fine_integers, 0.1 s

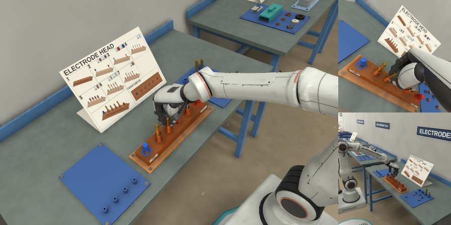R 555 72 94, 6 0 -100, 99 12 6, 4, tips 21 54 177, 34 77 178, 9 80 177, -14 61 79, -31 59 72. Base. Camera 46 449 826, 54 -41 -73, -66 -75 -7
55545,7165,9446,20487,23202,616,412,2108,5351,17662,3445,7738,17799,894,8048,17738,-1421,6116,7933,-3118,5945,7197,0,0,0

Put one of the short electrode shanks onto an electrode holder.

55576,7210,9301,20536,23155,611,0,2158,5601,17562,3395,7538,17749,894,7848,17688,-1441,6155,7899,-3054,5878,7276,15,-18,-3
